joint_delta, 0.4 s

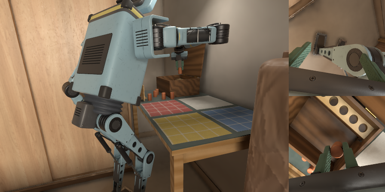R joints 116 42 -88 117 -101 84 -123, 488 -148 981, 26 9 -96, 32 -95 0, 26. L joints -17 13 -3 83 -120 34 -28, 93 234 463, 24 -43 -87, 9 -88 46, 110. Torso joints 425. Base. Camera -558 -711 1073, 72 65 -24, 66 -75 -6

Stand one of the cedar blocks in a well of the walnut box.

R500394493360473529635490 L500500500498501499498500 B500500500
